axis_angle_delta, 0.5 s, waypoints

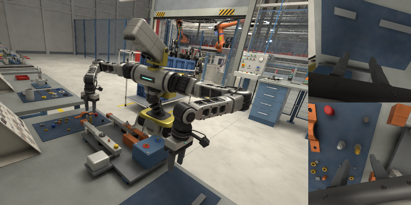R 296 -314 111, 0 0 -100, -33 95 0, 46. L 389 413 167, 0 0 -100, 100 -9 0, 45. Base. Camera 865 646 588, -75 -57 -34, -63 77 10

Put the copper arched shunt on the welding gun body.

right position: -4.1 -15.4 -5.8; rotation: 0.00 0.01 -1.00 20.9
